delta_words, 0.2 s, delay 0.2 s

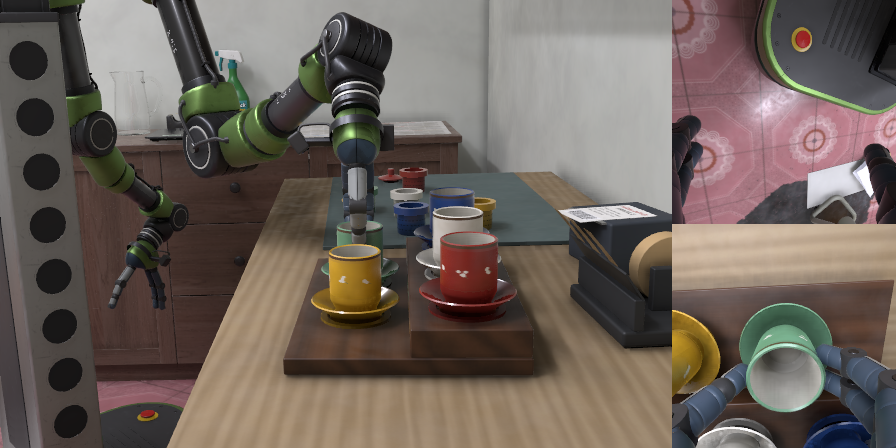R 22 243 977, 0 100 0, 3 0 100, 51, tips 0 -34 145, 12 33 146, -12 34 147. L -509 630 1858, -15 95 -26, -55 -30 -78, 126, tips 0 75 145, 12 -74 147, -12 -74 147. Base. Camera 1114, -1 23 97, 100 3 0

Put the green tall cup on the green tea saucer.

R down 1 open 11t500493500i500507500m500507500 L right 0 B500500500
